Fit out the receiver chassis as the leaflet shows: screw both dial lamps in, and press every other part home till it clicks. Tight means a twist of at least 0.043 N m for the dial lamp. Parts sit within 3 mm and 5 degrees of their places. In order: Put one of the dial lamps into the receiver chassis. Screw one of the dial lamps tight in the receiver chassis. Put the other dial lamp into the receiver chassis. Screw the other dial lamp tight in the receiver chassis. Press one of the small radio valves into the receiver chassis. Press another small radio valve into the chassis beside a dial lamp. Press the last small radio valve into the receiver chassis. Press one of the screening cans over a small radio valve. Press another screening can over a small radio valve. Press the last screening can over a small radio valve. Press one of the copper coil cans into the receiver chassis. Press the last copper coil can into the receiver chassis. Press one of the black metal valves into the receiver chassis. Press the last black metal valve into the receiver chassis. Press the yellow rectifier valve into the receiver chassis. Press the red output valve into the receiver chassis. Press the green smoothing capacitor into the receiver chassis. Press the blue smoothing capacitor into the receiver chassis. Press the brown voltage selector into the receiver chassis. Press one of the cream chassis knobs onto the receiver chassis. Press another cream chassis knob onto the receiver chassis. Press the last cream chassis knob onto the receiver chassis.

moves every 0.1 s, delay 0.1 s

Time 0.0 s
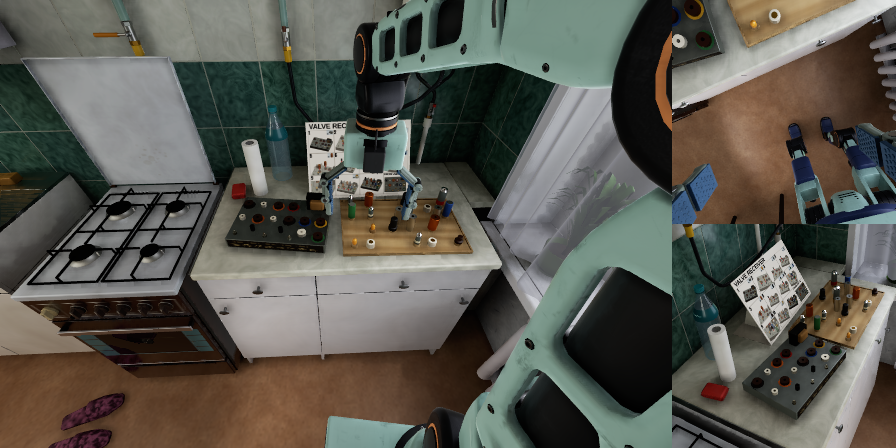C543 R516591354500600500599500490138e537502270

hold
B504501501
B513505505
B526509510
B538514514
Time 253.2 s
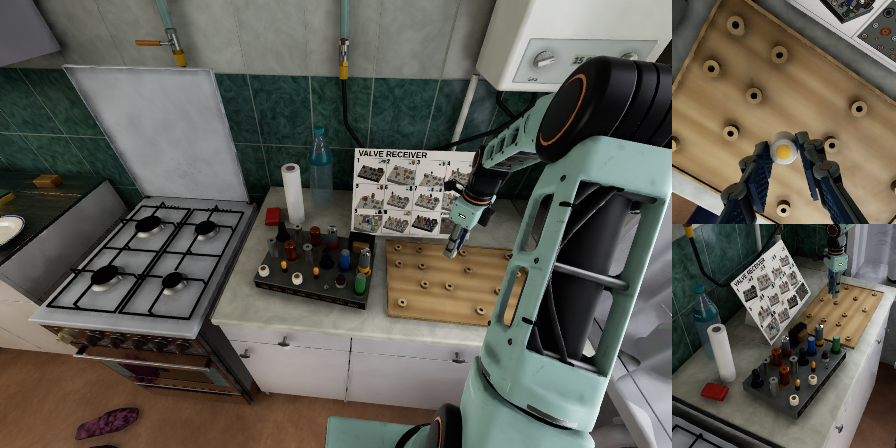C543 R578644378500600501572500570029e558521308

R444483486499491501500
R445483487499490500500
R444483488500490500500
R443483488500491501500
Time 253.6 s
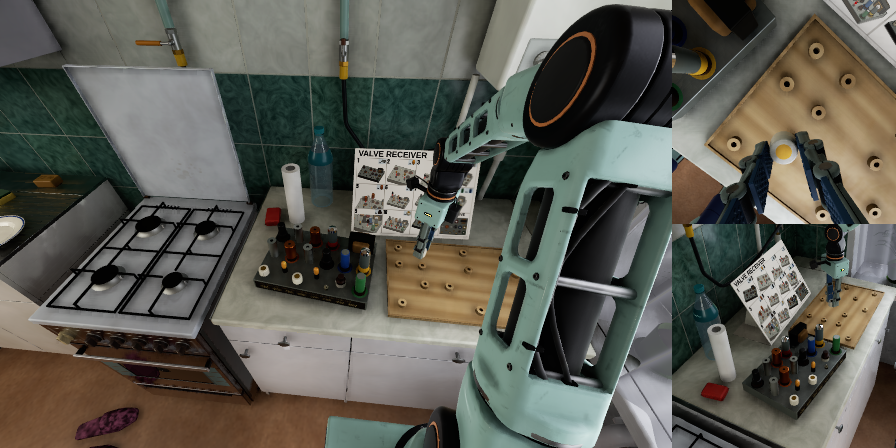C543 R556638373500600500562500578029e550515302

R443483487499491501500
R444485488499491501500
R445487489499491501500
R445487488500491501500
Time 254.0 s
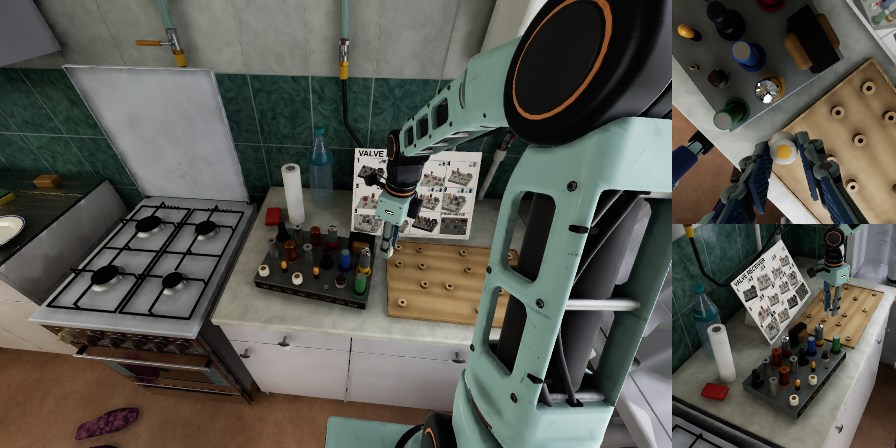C543 R532630367500600500551500586029e542511295

R445490487500490500500
R445502486500490500500
R449518487499491501500
R461535490499491501500
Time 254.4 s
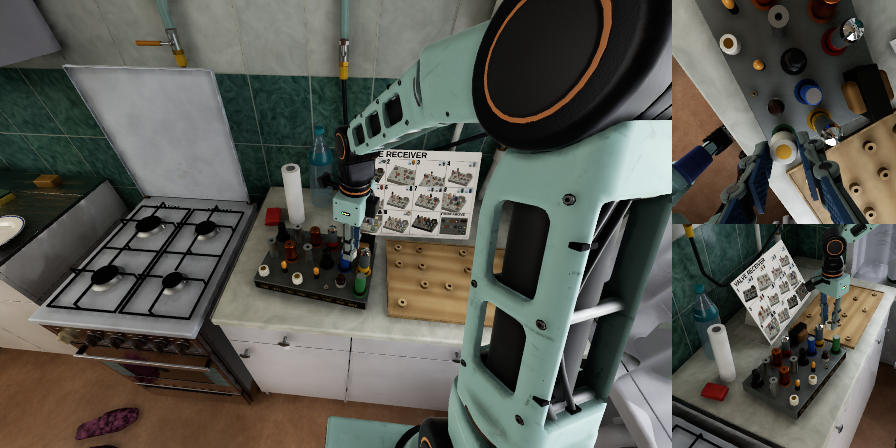C543 R507627362500600500537500593029e534509293

R474546494500491501500
R486546497501490501500
R495538500501491501500
R499526500501493500500
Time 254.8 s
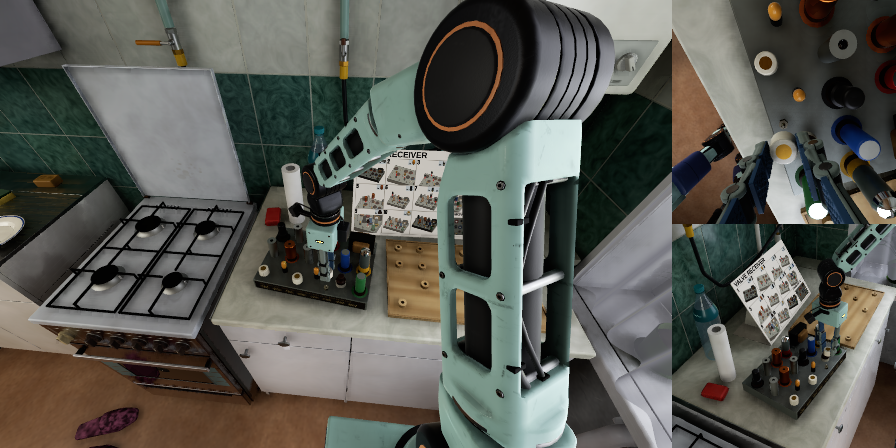C543 R494647358500600499522501598029e529517306

R499516500500494500500
R500507500
hold
hold
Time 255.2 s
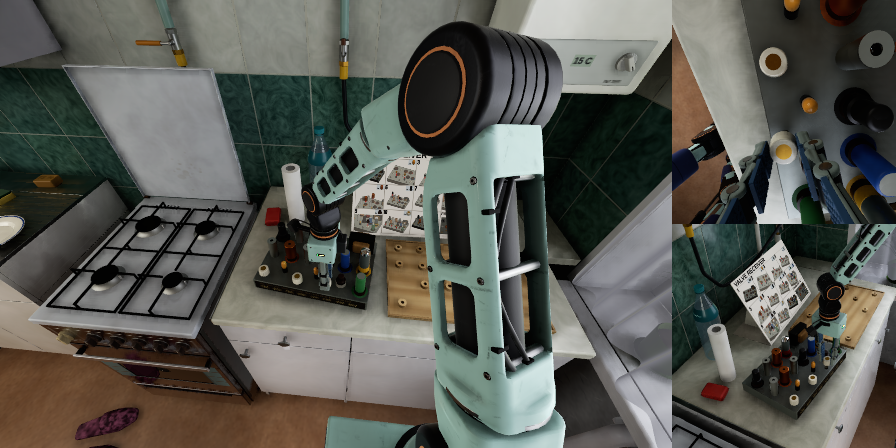C543 R494653358500600499515501599029e528519309

hold
hold
R499501501
R499503501
R499505501
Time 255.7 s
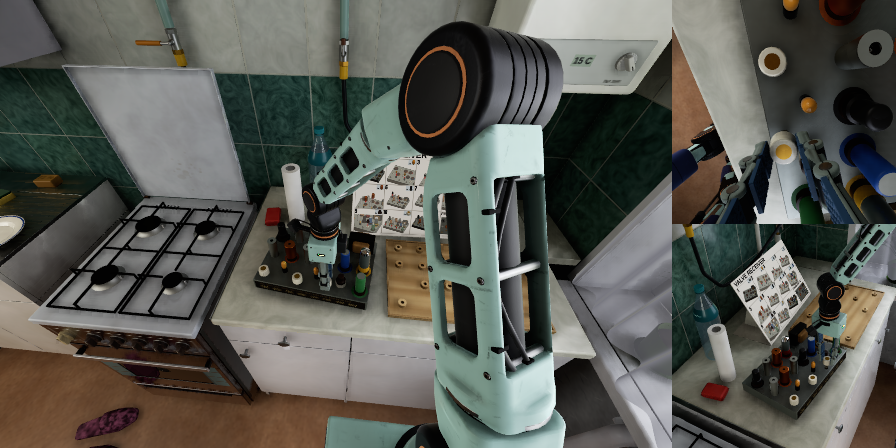C543 R494653359500600499516501599029e528519309

R500505501
R500505500
R500506500
R500506499
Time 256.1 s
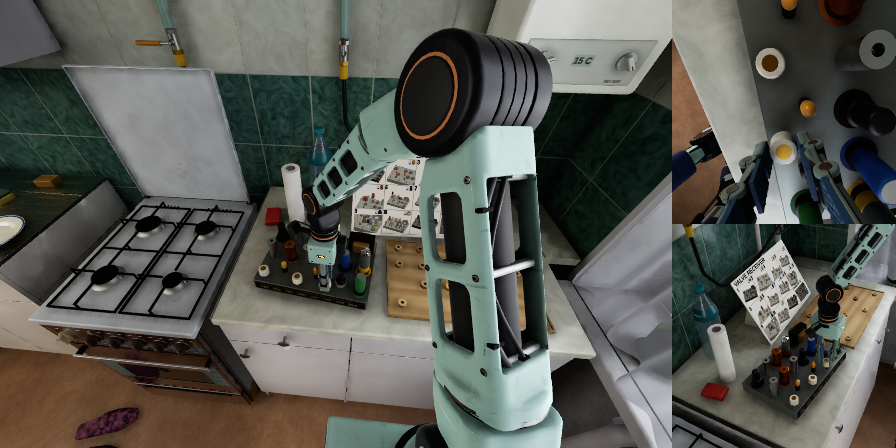C543 R494655359500600499516501599029e528521310

R500505499
R500505500
R500505500
R500506500
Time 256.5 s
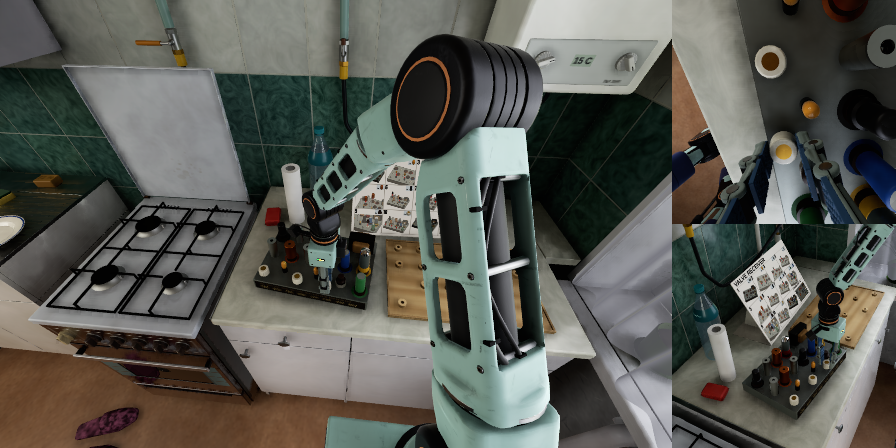C543 R494658359500600500515500599029e527522312

R500508499
R500500500
hold
hold
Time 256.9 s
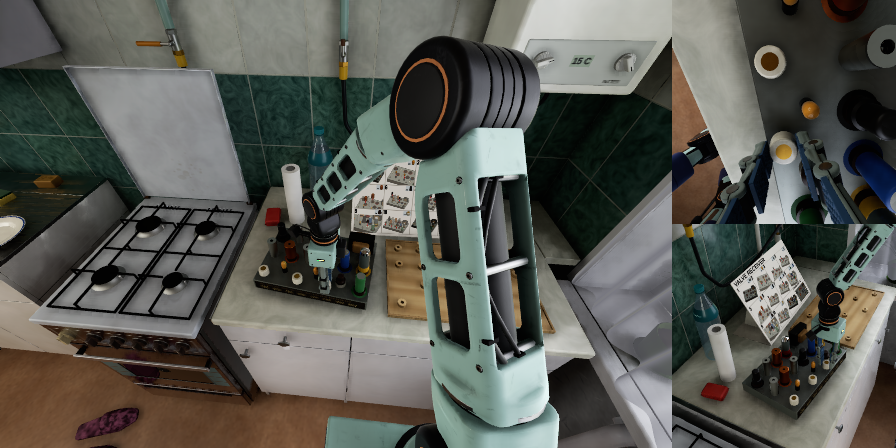C544 R494658359500600500516500599029e527521311

hold
hold
hold
R500500500500500500514
R500500500500500500510
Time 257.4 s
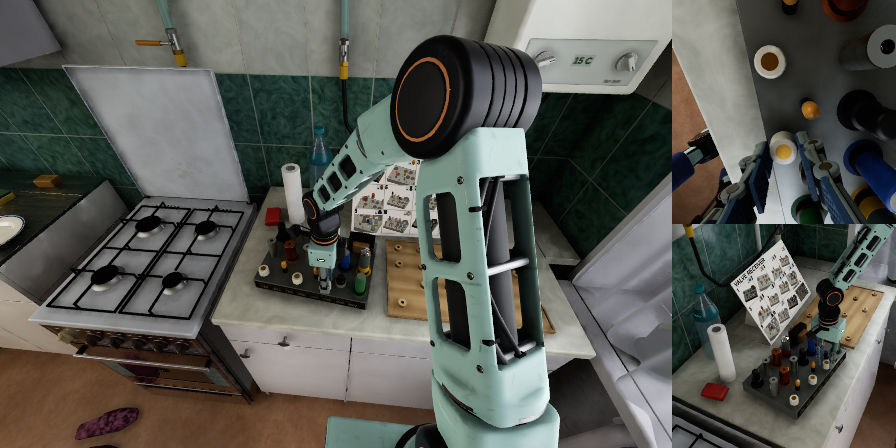C543 R494658359500600500515500599029e527522312

hold
hold
hold
hold
R500489500
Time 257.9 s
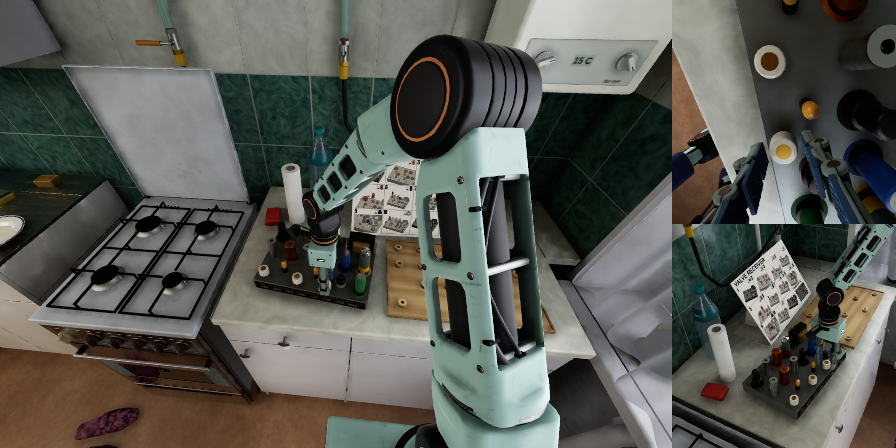C543 R494658359500600500515500599039e527522312

R501476499
R502463496
R504457491500500500521
R506455485
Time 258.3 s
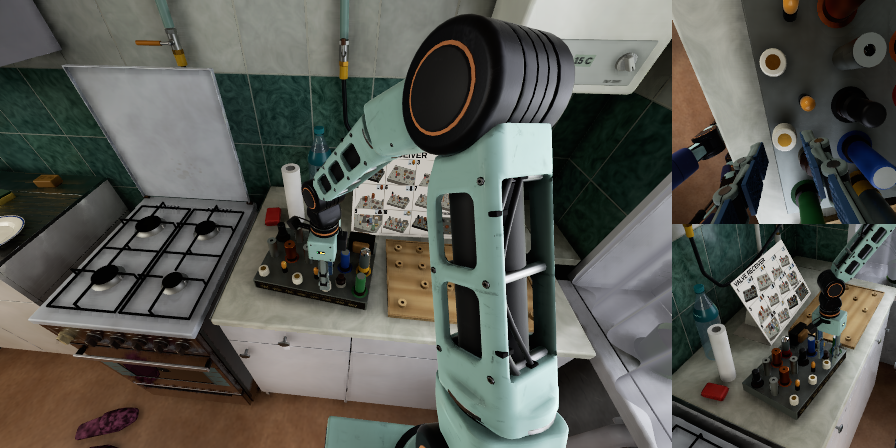C543 R494648358500600500515500599039e529517306

R508458479
R509464478
R509472480
R506486486
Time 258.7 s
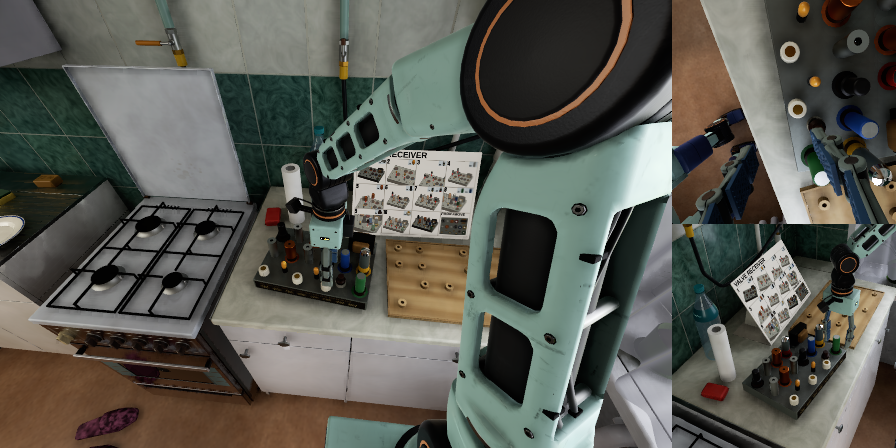C543 R497630350500600501516499599060e533507289

R503497491
R501502496
R500501498
hold
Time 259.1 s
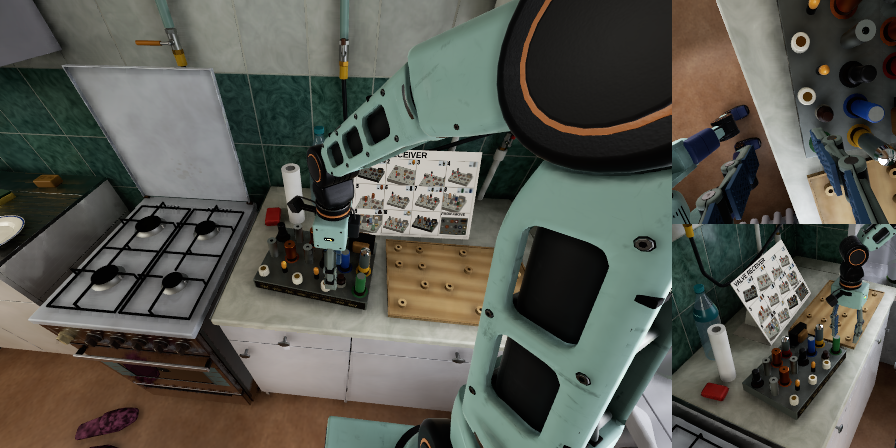C543 R499627346500600500516500599060e533505283

hold
hold
hold
hold
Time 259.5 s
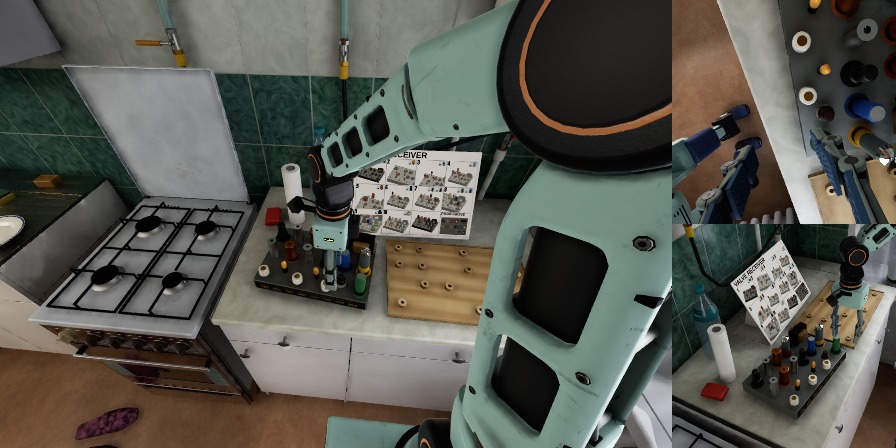C543 R499627346500600500516500599060e533505283

hold
hold
hold
hold
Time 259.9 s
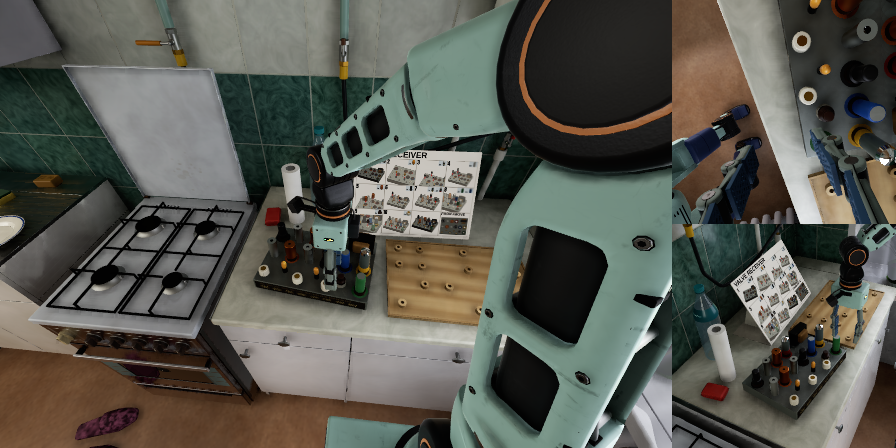C543 R499627346500600500516500599060e533505283

done
